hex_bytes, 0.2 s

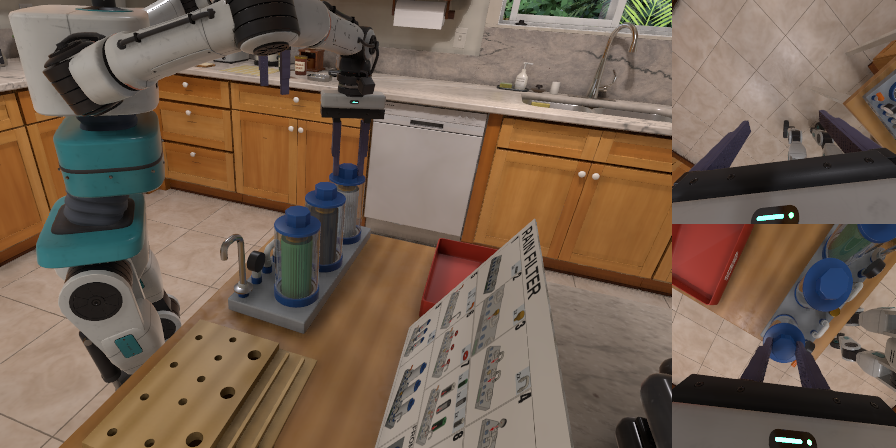R 45 335 889, 0 100 0, -100 0 -9, 43. L -169 241 1296, 0 100 0, 54 0 -84, 128. Base. Camera 536, 3 47 88, 100 -5 0

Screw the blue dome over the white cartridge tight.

8008037F57FE80280C8CF800800800800800800000800800800
